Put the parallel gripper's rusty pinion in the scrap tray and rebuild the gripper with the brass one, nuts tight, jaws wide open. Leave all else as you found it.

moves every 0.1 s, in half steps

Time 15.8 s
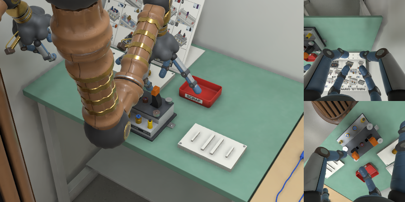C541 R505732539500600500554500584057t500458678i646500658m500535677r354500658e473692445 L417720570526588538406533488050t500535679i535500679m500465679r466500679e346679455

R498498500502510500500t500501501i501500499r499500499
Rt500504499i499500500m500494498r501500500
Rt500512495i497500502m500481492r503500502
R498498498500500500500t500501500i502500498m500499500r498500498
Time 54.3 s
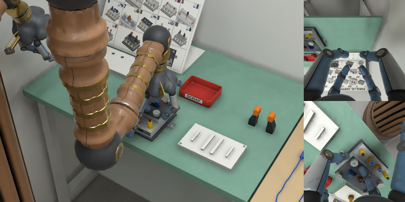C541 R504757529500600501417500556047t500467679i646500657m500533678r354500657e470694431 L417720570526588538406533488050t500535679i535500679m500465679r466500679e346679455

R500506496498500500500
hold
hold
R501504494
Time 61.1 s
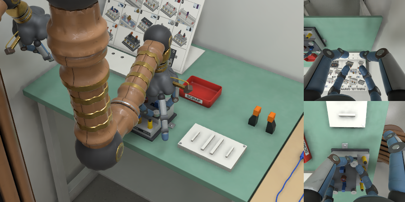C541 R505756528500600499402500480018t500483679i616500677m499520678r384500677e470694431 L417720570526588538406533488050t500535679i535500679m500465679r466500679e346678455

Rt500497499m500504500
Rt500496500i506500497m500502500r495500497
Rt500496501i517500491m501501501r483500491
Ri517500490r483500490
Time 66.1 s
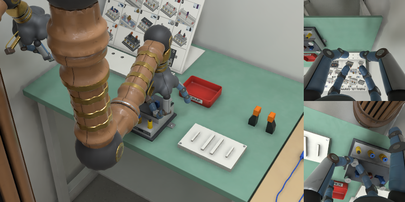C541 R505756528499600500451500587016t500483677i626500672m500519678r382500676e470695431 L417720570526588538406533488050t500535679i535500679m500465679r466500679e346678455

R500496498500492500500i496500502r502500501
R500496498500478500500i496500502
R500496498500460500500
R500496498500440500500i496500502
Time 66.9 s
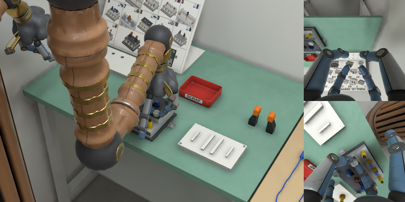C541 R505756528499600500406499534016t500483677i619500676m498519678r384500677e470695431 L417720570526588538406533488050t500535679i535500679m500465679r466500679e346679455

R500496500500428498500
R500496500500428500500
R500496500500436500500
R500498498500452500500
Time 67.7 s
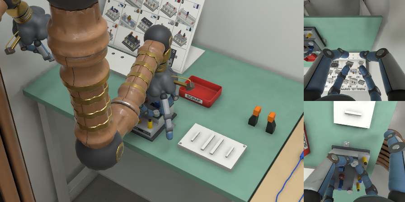C541 R505756528499600500405499468016t500483677i617500677m499519678r384500677e470694431 L417720570526588538406533488050t500535679i535500679m500465679r466500679e346679455

hold
Rt500512493m501480488
Rt500501500i501500500m500499500
Rt500499500m500501500
Rt500499500m500501500
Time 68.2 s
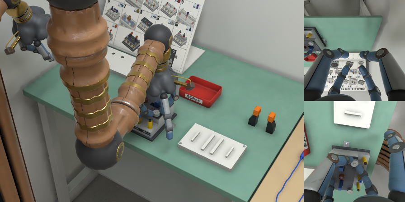C541 R505756528499600500405499468020t500481678i617500677m499521679r384500677e470694431 L417720570526588538406533488050t500535679i535500679m500465679r466500679e346678455

R498498498t500498499m500501499
Rt500498499m500502499
Rt500497499m501502499
Rt500499500
Rt500498501i514500492m501502500r485500492
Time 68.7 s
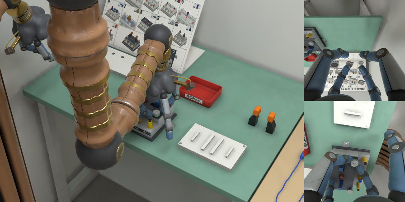C541 R505756528500600500405499468025t500478676i617500677m499523678r384500677e470694431 L417720570526588538406533488050t500535679i535500679m500465679r466500679e346679455

Rt500497502i517500490m501502501r483500491
R500500498500510500500i519500489r480500487
R500500498500528500500t500497501i515500489r485500489
R500498498500552500500i512500491r487500490
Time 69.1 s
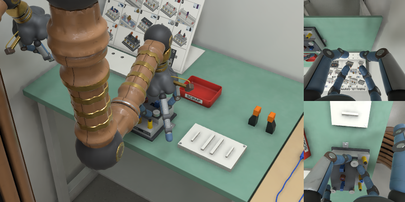C541 R505756528499600499403499478030t500475678i637500665m500525679r363500665e470694431 L417720570526588538406533488050t500535679i535500679m500465679r466500679e346679455

R498498498500574500500i508500493m500501500
R498498498500588500500
R500500498500592500500i501500499r498500499
R500500498500592500500
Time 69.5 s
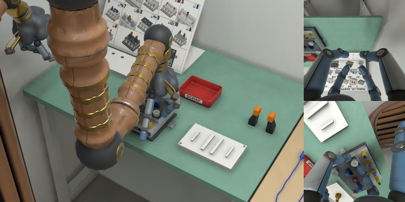C541 R505756528499600500405499532032t500474678i642500661m500526679r355500658e470694431 L417720570526588538406533488050t500535679i535500679m500465679r466500679e346679455

R500498498500590500500i503500497
R500498498500580500500i504500496
R500498498500562500500
R500498498500538500500
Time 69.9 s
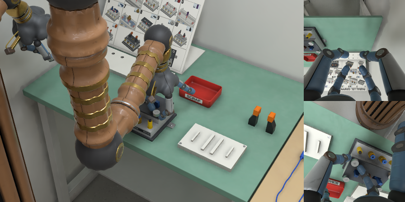C541 R505756528499600500443500582032t500474678i642500661m500526679r355500659e470695431 L417720570526588538406533488050t500535679i535500679m500465679r466500679e346679455

R498498498500516500500
hold
hold
R500500498
Rt500504500i503500497m500496500
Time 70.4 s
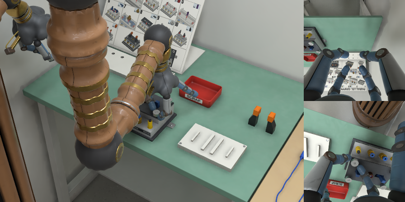C541 R505756528499600500453500588032t500474678i643500661m500526679r355500659e470695431 L417720570526588538406533488050t500535679i535500679m500465679r466500679e346679455

hold
Rt500504500m500495500
Rt500504500m500495500
Rt500502500m500498500
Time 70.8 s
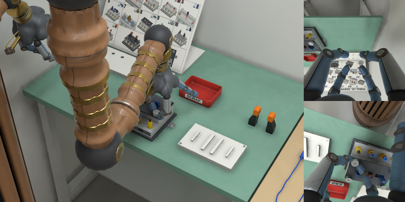C541 R505756528499600500453500588023t500479679i642500661m500522679r355500659e470694431 L417720570526588538406533488050t500535679i535500679m500465679r466500679e346679455

Rt500501499i503500497m500496498r500500499
Rt500504497i500500499m500491494r503500502
Rt500508495i496500503m500486491r507500506
Rt500507496i494500505m500487492r507500506
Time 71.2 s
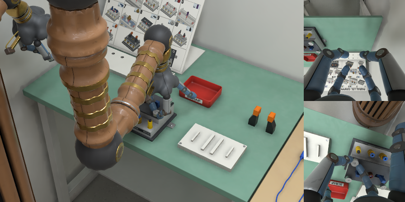C541 R505756528499600500453500588019t500481677i637500665m500520678r362500664e470695431 L417720570526588538406533488050t500535679i535500679m500465679r466500679e346679455

Ri495500504r506500504
Ri496500502m500487494r506500504
Ri497500502r505500503
R500498498500490500500i498500501r507500504
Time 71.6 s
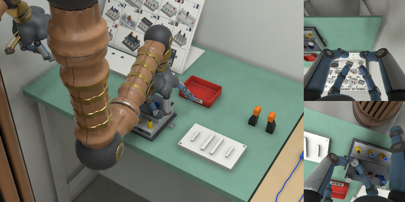C541 R505756528499600500452500588018t500482677i630500670m500520678r370500670e470695431 L417720570526588538406533488050t500535679i535500679m500465679r466500679e346678455

R500498498500470500500i494500503r507500504
R498498496500446500500i495500503r507500504
R500498496500422500500i494500503r507500503
R500498498500410500500i494500503r505500503
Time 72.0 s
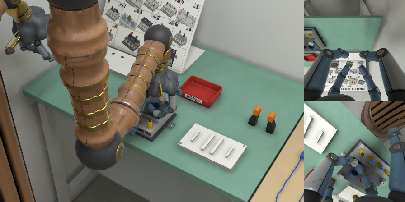C541 R505756528499600500417500556018t500482677i624500673m498520678r379500675e470694431 L417720570526588538406533488050t500535679i535500679m500465679r466500679e346678455

R500496498500408500500m503487493r505500502
R500496498500408500500i495500502r505500502
R500498498502408500500i496500502r503500501
R500496498502412498500i496500502r502500501
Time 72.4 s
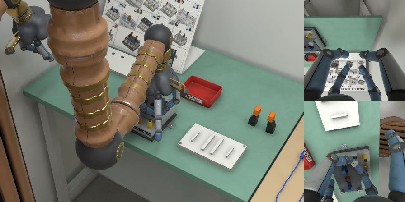C541 R505756528499600500400499497018t500482677i618500676m498519678r384500677e470694431 L417720570526588538406533488050t500535679i535500679m500465679r466500679e346679455

R500496496500430498500i497500501
R500498496500452500500
R502498498500476500500
hold
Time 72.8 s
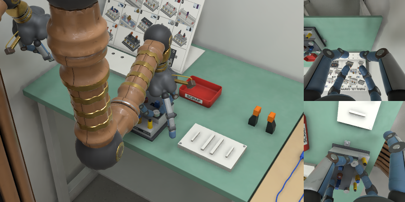C541 R505756528500600499409499459018t500482677i615500677m498519678r385500677e470694431 L417720570526588538406533488050t500535679i535500679m500465679r466500679e346679455

Rm505487493
hold
Rt500504498m503492496
Rt500501499m500498499
Rt500499500m499501500
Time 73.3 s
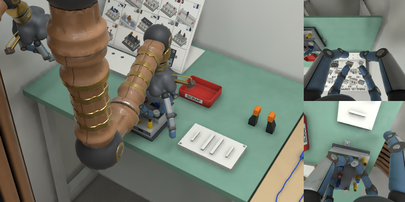C541 R505756528500600499409500459018t500482677i615500677m498520678r385500677e470694431 L417720570526588538406533488050t500535679i535500679m500465679r466500679e346679455

Rt500498500m500501500
Rt500498500m500501499
R498498498t500498500m501501499
Rm501501499
hold
Rt500499500i506500497m500502500r494500497
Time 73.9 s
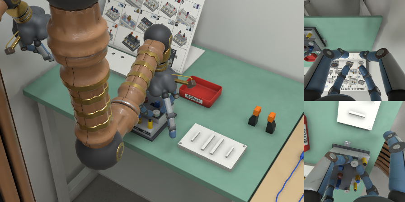C541 R505756528500600499408500460025t500479677i615500677m498523678r385500677e470694431 L417720570526588538406533488050t500535679i535500679m500465679r466500679e346679455

Rt500497501i518500491m501502501r483500491
R500500498500506500500i520500488r480500489
R500500498500524500500t500497502i518500488m501502501r482500488
R500498498500546500500t500498501i514500490r488500491
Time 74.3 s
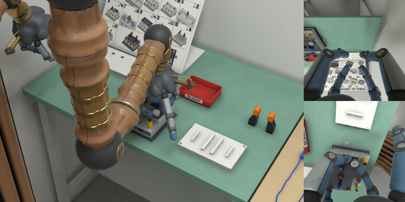C541 R505756528500600499405500467029t500476678i635500666m499525679r365500667e470694431 L417720570526588538406533488050t500535679i535500679m500465679r466500679e346679455

R498498498500570500500i510500493r491500492
R498498498500586500500i506500495m501500500r493500494
R500500498500592500500m501500500
R500500498500594500500i502500498r497500498
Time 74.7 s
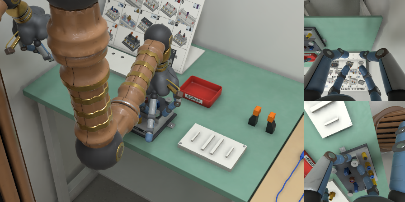C541 R505756528500600499404500528031t500475679i643500660m500526679r356500659e470694431 L417720570526588538406533488050t500535679i535500679m500465679r466500679e346679455

R498498498500592500500i504500496
R498498498500590500500
R500500498500576500500
R500500498500556500500i503500497
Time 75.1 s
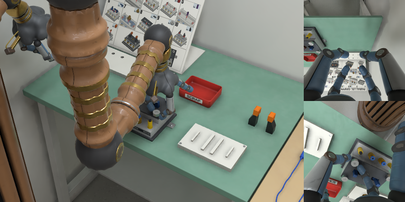C541 R505756528500600500442500581031t500474679i643500660m500526679r354500657e470694431 L417720570526588538406533488050t500535679i535500679m500465679r466500679e346679455

R500498498500530500500
hold
Ri503500497
hold
Rt500502500i504500496m500498500
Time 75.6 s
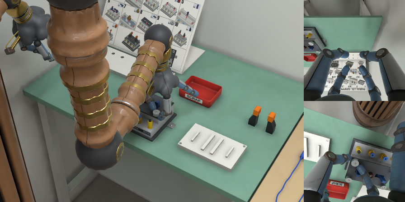C541 R505756528499600500453500588031t500475679i641500662m500526679r354500658e470694431 L417720570526588538406533488050t500535679i535500679m500465679r466500679e346679455

Rt500504500m500495500
Rt500504500
Rt500504500m500495500
Rm500499499
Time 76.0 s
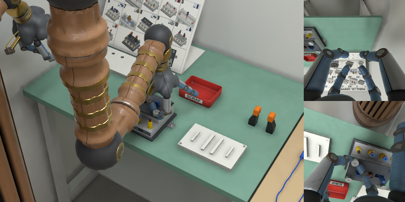C541 R505756528499600500453500588023t500479679i641500662m500522679r354500658e470694431 L417720570526588538406533488050t500535679i535500679m500465679r466500679e346679455

Rt500502499i504500496m500495497r501500501
Rt500504497i501500499m500490495r504500504
Rt500505497i496500503m500489495r509500507
Ri494500505r509500507
Rt500505497i494500505m500488494r508500506
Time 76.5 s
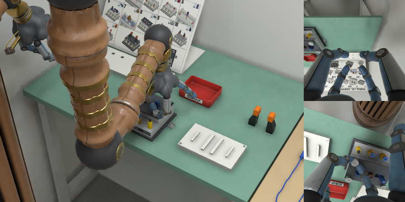C541 R505756528499600500453500588019t500481677i635500667m500520678r362500664e470694431 L417720570526588538406533488050t500535679i535500679m500465679r466500679e346679455

Rt500506497i496500503m500487493r508500506
Rt500507496i497500502m500486492r508500505
R500498496500498500500i497500502r508500505
R500498498500482500500m500486493r508500505
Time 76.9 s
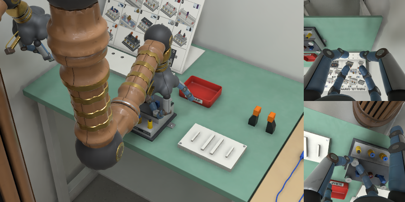C541 R505756528499600500452500588019t500482677i630500670m500520678r371500670e470694431 L417720570526588538406533488050t500535679i535500679m500465679r466500679e346678455

R500498498500460500500i498500501r508500505
R498498498500436500500t500506497m501486493r508500504
R500498496500418500500i498500501r504500502
R500498496500410500500i496500502r503500501
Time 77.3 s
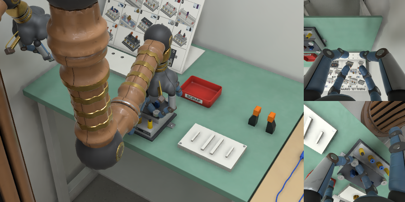C541 R505756528499600499418500558018t500482677i628500672m498520678r380500676e470694431 L417720570526588538406533488050t500535679i535500679m500465679r466500679e346678455

R500498498502408500500m503486493r503500501
R500498498502406500500i496500502
R500496496500406498500i496500502r503500501
R500498496500420498500
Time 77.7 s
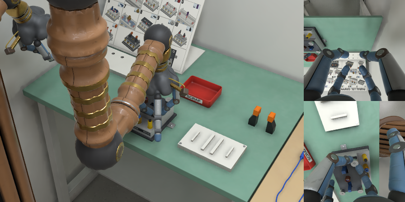C541 R505756528500600500401500490018t500482677i623500674m498520678r384500677e470694431 L417720570526588538406533488050t500535679i535500679m500465679r466500679e346679455

R500498496500438500500i496500502m505486493
R502498496500462500500
R502498498500486500500
Ri498500501
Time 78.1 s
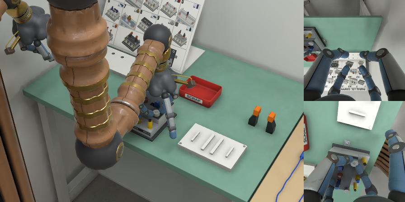C541 R505756528500600499409499459018t500481677i619500676m498519678r385500677e470694431 L417720570526588538406533488050t500535679i535500679m500465679r466500679e346679455

hold
Rm504487493
Rt500503499m502494497
Rt500499500i501500500m500500501
Rm500501500
R500498496t500498500m501501500
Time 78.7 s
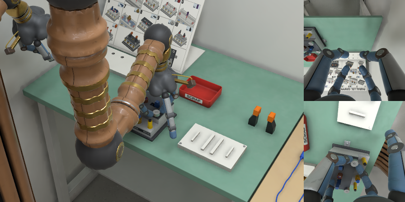C541 R505756528500600499409499460022t500480678i620500676m498522679r385500677e470694431 L417720570526588538406533488050t500535679i535500679m500465679r466500679e346679455

Rt500498500m501502499
Rt500497500m501502499
Rt500498500m500502499
Rt500498500i508500495m500503500r490500495
Rt500498501i517500489m501502501r480500489
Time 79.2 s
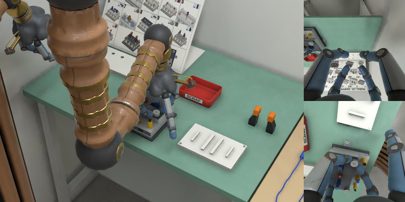C541 R505756528500600499408500460026t500477678i620500676m499523678r384500677e470694431 L417720570526588538406533488050t500535679i535500679m500465679r466500679e346679455

Rt500498501i518500488r480500488
Rt500498501i515500490m501501500r482500488
Ri511500491r488500491
R500500498500512500500i508500494r491500493
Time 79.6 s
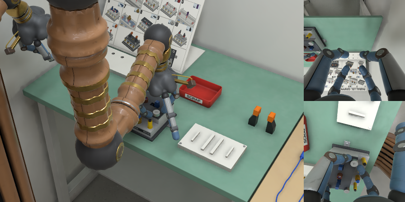C541 R505756528500600499408500460031t500475679i641500662m500525679r359500662e470694431 L417720570526588538406533488050t500535679i535500679m500465679r466500679e346679455

R498500498500532500500
R498500500500556500500
R498500500500578500500i501500499r499500499
R498498498500590500500
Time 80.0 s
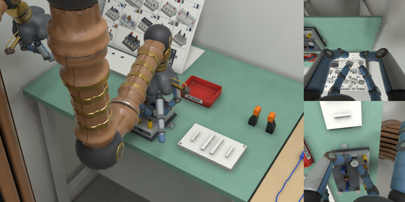C541 R505756528500600499400499491031t500475679i645500658m500526679r354500658e470694431 L417720570526588538406533488050t500535679i535500679m500465679r466500679e346679455

R498498498500592500500
R498500498500592500500
R498500500500592500500
R498500500500586500500
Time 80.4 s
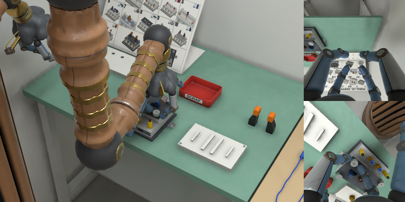C541 R505756528499600500424500565031t500475679i646500658m500526679r354500658e470694431 L417720570526588538406533488050t500535679i535500679m500465679r466500679e346679455

R500500500500568500500
R500498498500546500500
R500498498500522500500
hold
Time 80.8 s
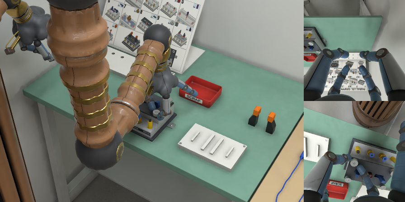C541 R505756528499600500454500589031t500475679i646500658m500526679r354500658e470694431 L417720570526588538406533488050t500535679i535500679m500465679r466500679e346679455

hold
Rt500501500m500499500
Rt500505500m500496500
hold
Rt500505500m500495500
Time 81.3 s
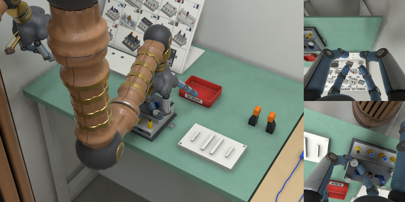C541 R505756528499600500453500588025t500478679i646500658m500523679r354500658e470694431 L417720570526588538406533488050t500535679i535500679m500465679r466500679e346679455

Rt500502500m500495500
Rt500501499m500499499
Rt500505497i497500503m500494496r503500503
Rt500509495i492500506m500489493r507500506
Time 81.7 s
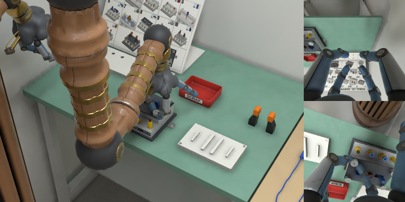C541 R505756528499600500453500588022t500479679i646500658m500521679r354500658e470694431 L417720570526588538406533488050t500535679i535500679m500465679r466500679e346679455

Rt500510495m500487493r507500506
Ri492500506r508500506
Ri492500506r508500506
Ri492500505r508500506
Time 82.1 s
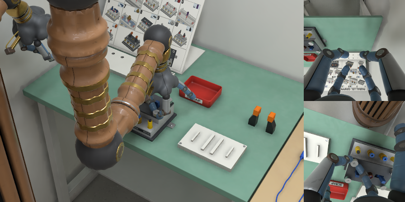C541 R505756528499600500453500588019t500481678i635500666m500519677r364500666e470694431 L417720570526588538406533488050t500535679i535500679m500465679r466500679e346679455

Ri492500505r508500505
R498498498500484500500i492500505r508500505
R498498498500462500500i492500505r508500505
R498496498502438500500i491500505m501489494r508500505
